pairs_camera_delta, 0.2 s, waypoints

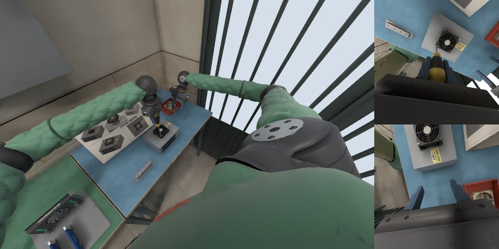R -70 -116 881, -26 84 48, -81 -46 36, 66. L -170 -28 683, 0 64 77, 37 -72 59, 29. Base. Head -38 50. Camera 771, 0 -64 -77

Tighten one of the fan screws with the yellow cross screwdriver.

R: position x=+0 y=+0 z=+0 | L: position x=+0 y=+1 z=+2 grip=-29 | base forward=+0 left=+0 turn_left=+0.0
